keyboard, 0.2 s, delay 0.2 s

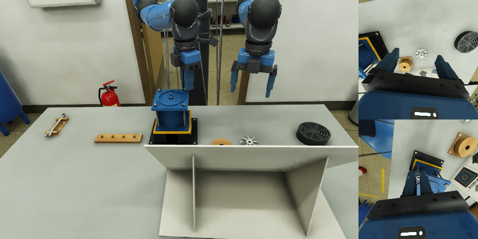R 5 353 620, 0 100 0, 43 0 -90, 15. L 202 356 573, 0 100 0, 92 0 -38, 94. Camera 525, -4 63 78, 100 6 0

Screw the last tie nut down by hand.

R> a1 f1 w1 q11
